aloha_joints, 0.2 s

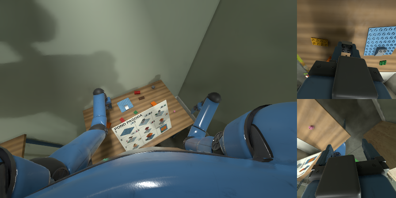R joints 40 5 105 0 -111 -25, 371 -461 907, 0 0 -100, -25 -97 0, 94. L joints 9 25 62 0 -88 0, 576 296 824, -1 1 -100, 16 -99 -1, 30. Torso joints 747. Base. Camera 98 -10 1658, 52 -7 -85, -14 -99 0
[0.158, 0.438, 1.090, -0.006, -1.533, 0.005, 0.32, 0.702, 0.091, 1.840, 0.002, -1.932, -0.444, 1.00, 0.747, 0.000, 0.000, 0.000]

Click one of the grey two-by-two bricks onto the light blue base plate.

[0.089, 0.518, 0.949, -0.005, -1.473, 0.162, 0.19, 0.702, 0.091, 1.840, 0.003, -1.932, -0.444, 1.00, 0.747, 0.000, 0.000, 0.000]
